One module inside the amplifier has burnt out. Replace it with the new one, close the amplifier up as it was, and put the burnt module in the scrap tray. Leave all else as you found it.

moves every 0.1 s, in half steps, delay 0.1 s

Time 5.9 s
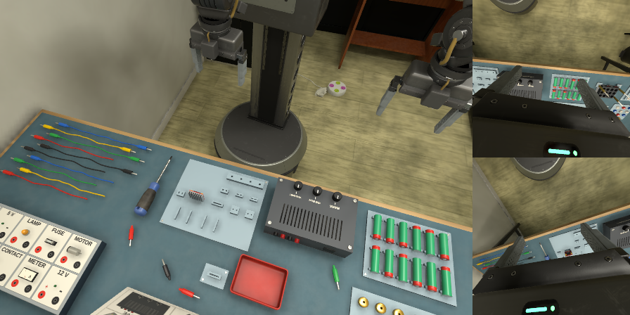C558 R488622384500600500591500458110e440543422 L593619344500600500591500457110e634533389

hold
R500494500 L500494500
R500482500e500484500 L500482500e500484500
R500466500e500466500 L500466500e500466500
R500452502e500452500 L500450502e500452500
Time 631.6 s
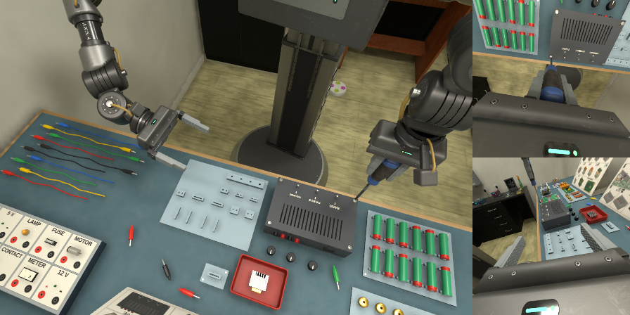C558 R475639340589525462460500408110e404580420 L574627316500600500408500540029e629534307

L498500502500392500500e496500500
L500500500500392500500e498500502
L500500498500390500500e500500502
L500498500500392500500
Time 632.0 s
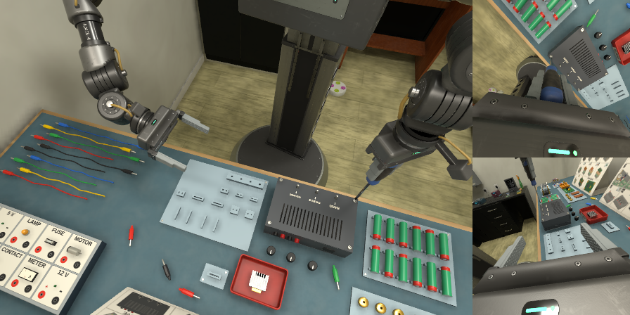C558 R475639340589525462461500408110e404581420 L573628316500600500409500459029e629534307

L502498500500392500500
L502498502500392500500e500498500
L500500502502392500500e498496500
L498498502502396500500e496496500
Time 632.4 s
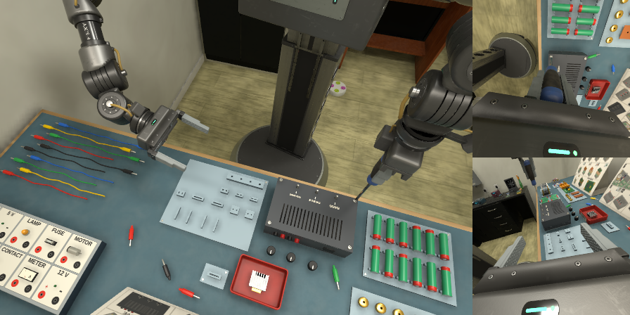C558 R475639340589525462460500408110e404581421 L574627316500600500461500408029e629535307

L500500500500412500500e500498500
L500500500500434500500
L500500500500462500500
L500498500
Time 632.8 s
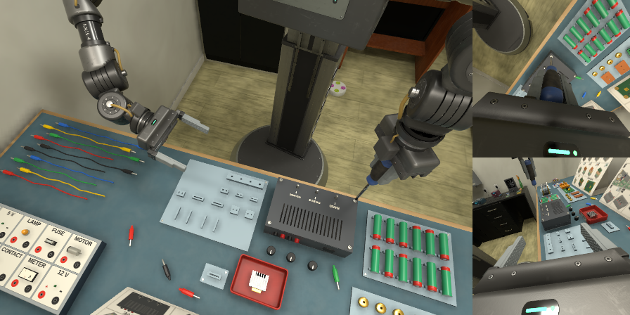C558 R475639340589525462461500408110e404581420 L573627316500600500520500402029e629534307

hold
hold
L500504500
L500508500
L500510500
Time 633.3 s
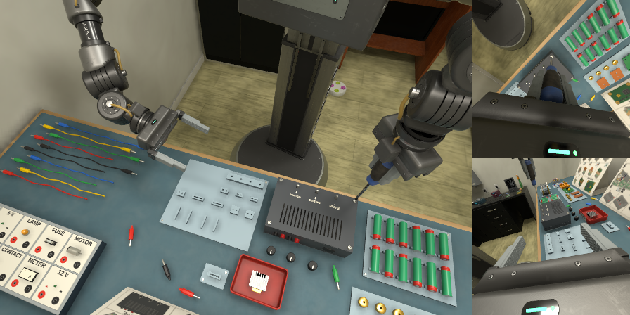C558 R475639340589525462460500408110e404581420 L573627316500600500526500404029e629534307

L500510500
L500508500
L502506502500502500500
L502504502500520500500
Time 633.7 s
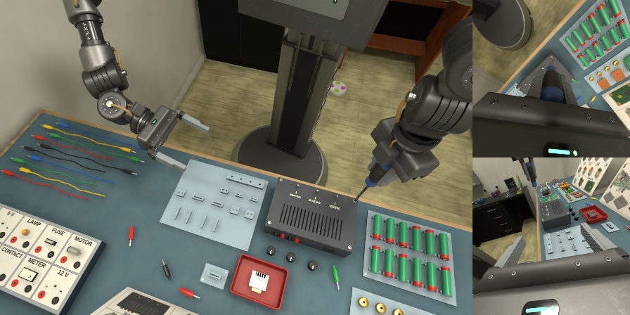C558 R475639340589525462460500408110e404580420 L573629315500600500526500403029e628535307

L502504502500542500500
L502504500502572500500
L500504500502594500500e500500500
L500504502502608500500e498498500
